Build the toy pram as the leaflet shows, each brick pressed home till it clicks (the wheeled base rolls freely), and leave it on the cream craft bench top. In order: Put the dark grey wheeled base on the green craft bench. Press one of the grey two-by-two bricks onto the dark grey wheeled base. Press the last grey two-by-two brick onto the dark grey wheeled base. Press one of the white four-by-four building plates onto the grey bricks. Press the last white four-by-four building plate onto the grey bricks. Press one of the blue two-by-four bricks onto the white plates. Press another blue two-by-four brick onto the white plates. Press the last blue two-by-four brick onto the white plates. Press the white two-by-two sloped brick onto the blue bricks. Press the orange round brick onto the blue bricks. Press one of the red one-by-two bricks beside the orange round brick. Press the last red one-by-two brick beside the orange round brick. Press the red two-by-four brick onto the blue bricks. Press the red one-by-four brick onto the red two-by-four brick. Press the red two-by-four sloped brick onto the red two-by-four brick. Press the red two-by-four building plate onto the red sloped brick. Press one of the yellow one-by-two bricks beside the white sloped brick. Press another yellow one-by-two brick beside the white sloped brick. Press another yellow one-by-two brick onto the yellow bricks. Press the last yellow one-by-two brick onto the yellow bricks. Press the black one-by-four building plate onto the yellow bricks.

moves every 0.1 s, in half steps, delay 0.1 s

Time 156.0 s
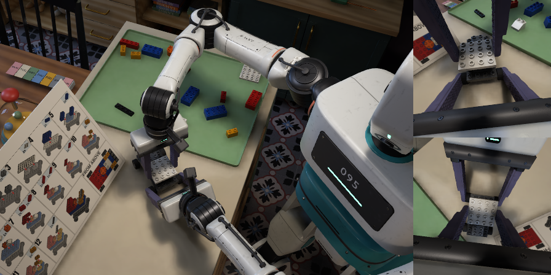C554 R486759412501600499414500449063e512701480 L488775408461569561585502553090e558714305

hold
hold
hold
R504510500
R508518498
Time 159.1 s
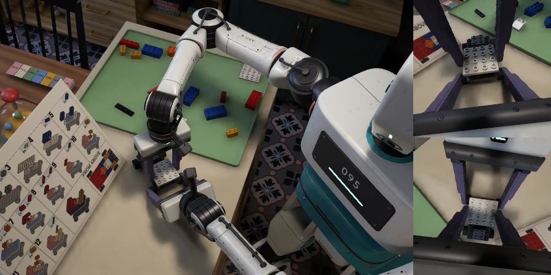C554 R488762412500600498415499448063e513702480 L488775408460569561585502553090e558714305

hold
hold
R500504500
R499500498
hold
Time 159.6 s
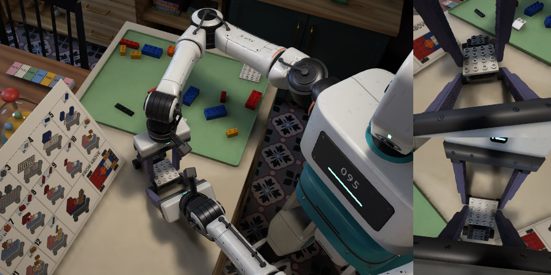C554 R488762412500600498415499448063e513702480 L488775408461569561585502553090e558714305

hold
hold
hold
hold
R499502503
R497502502500502500500
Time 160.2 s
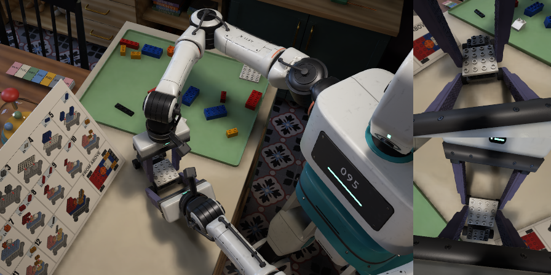C554 R487762412501600498415500448063e512702480 L488775408461569561585502553090e558714305

hold
R499502498
R502502499
hold
R504502502
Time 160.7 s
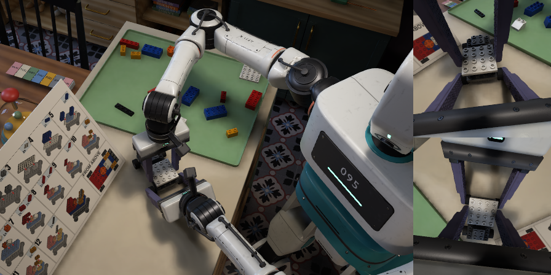C554 R487762412500600499414500449063e512702480 L488775408461569561585502553090e558714305

R505502504
R503502505
R498502504
R495502503
R495502499
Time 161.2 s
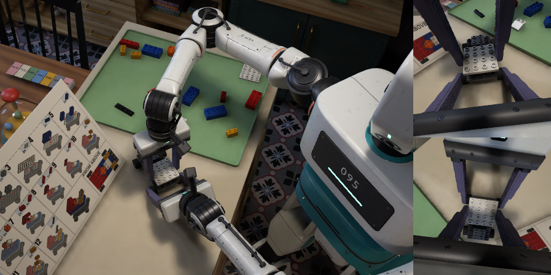C554 R487762413501600498414500449063e513702481 L488775408461569561585502553090e558714305

R495502496
R499502494
R501502495
R505502497
R506502499
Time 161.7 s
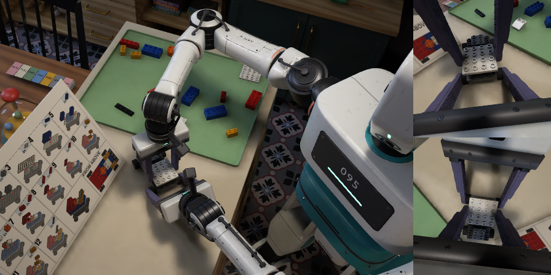C554 R487762412501600499414500449063e512702480 L488775408461569561585502553090e558714305

R508502502
R505502504
R501502506
R498502504
R496502498
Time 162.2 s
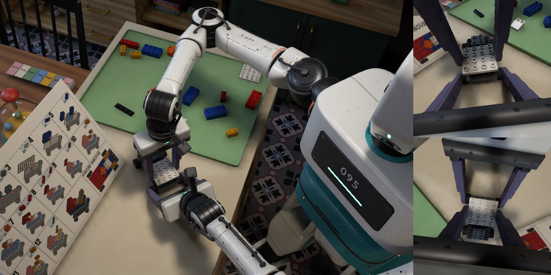C554 R487762413500600498414499449063e513702481 L489775408461569561585502553090e558714305

R496502493
R498502492
R500502496
R504504500
R504510500
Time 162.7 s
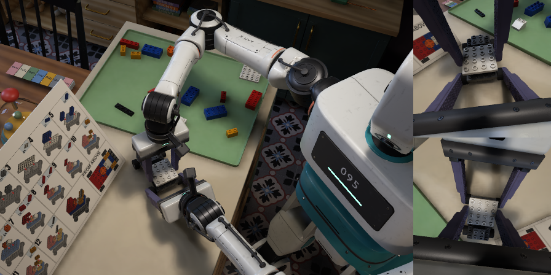C554 R487762412501600499414500449063e512702480 L488775408461569561585502553090e558714305

R504514500
R505518501
R505520501
R505518501
hold
hold
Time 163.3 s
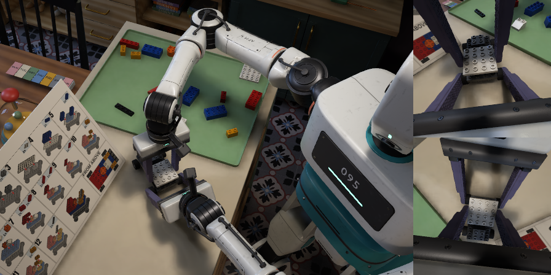C554 R487763412500600498414499449063e513702480 L488775408461569561585502553090e558714305

hold
R503510501
R503502501
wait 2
R502500499
hold
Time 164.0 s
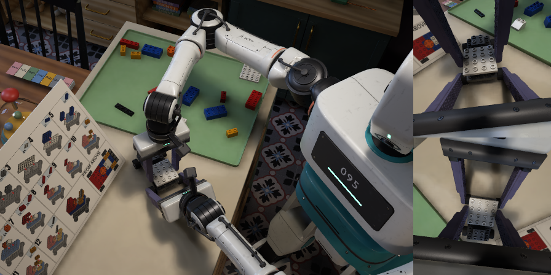C554 R487763413500600499414499449063e513702480 L489775408461569561585502553090e558714305

R502500499500500500517
hold
hold
hold
hold
hold
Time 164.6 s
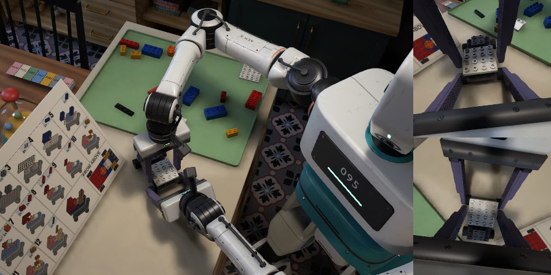C554 R488763413500600499414499449080e513702480 L488775408461569561585502553090e558714305

hold
hold
Re500516496
Re501530495
R500502500e501530495
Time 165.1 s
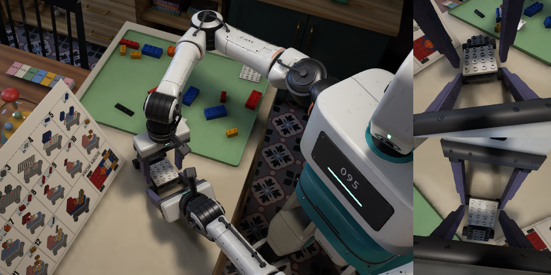C554 R487763412500600499414499449080e513704480 L488775408461569561585502553090e558714305

Re501526495
Re502532492
Re503538489
Re503542486
Re504544484
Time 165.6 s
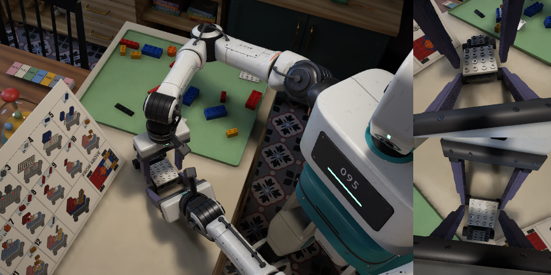C554 R487763412500600498414499449080e513712478 L488775408461569561585502553090e558714305

Re505548481
R500498500e506550478
R498478501e497528479
R500452504502500499500e487492489
R518446526502506499500
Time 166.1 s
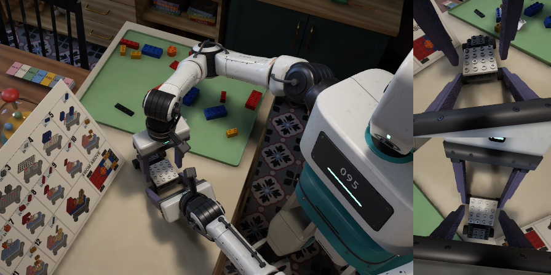C554 R487761413500600498414499449080e514724474 L488775408461569561585502553090e558714305

R536456553500512500500
R537476555500512500500
R528492539500510500500
R521500527501508497500
R520500525501506497500e527464530
